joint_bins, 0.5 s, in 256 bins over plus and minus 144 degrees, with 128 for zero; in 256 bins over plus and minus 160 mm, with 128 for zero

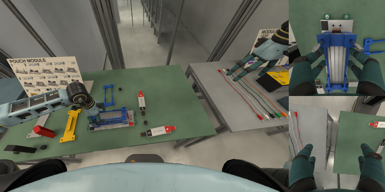R joints 90 73 -65 90 -90 115 92, 449 -440 340, 0 0 -100, -25 97 0, 112, tips 19 -66 131, 19 66 131, -19 66 131, -19 -66 131. L joints 58 74 -77 129 -108 80 61, 359 260 96, 1 -2 -100, 99 12 1, 54, tips 19 35 131, 19 -35 131, -19 -35 131, -19 35 131. Torso joints 782. Base. Head 0 54. Camera 126 0 622, 58 0 -81, 0 -100 0

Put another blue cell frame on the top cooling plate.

128 128 128 128 128 128 128 255 128 128 128 128 128 128 128 128 128 128 128 128 128 128 128 128 128 128 128 153 128 144 130 128 107 131 128 108 131 128 148 131 128 128 128 128 128 128
